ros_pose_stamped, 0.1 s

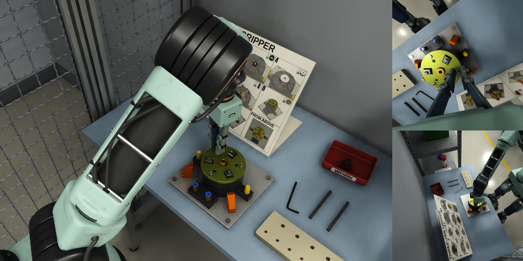R 486 70 106, 0 0 -100, 27 96 0, 16. Base. Camera -28 -317 867, 50 45 -74, 67 -74 1
pose: {position: {x: 0.4860, y: 0.0701, z: 0.1064}, orientation: {x: -0.137, y: -0.991, z: 0.002, w: 0.001}}
gripper: {position: 0.0160}
base: {forward: 0.0000, left: 0.0000, turn_left: 0.000}

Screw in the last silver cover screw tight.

pose: {position: {x: 0.4861, y: 0.0702, z: 0.1057}, orientation: {x: -0.139, y: -0.990, z: 0.001, w: 0.001}}
base: {forward: 0.0001, left: 0.0000, turn_left: 0.000}
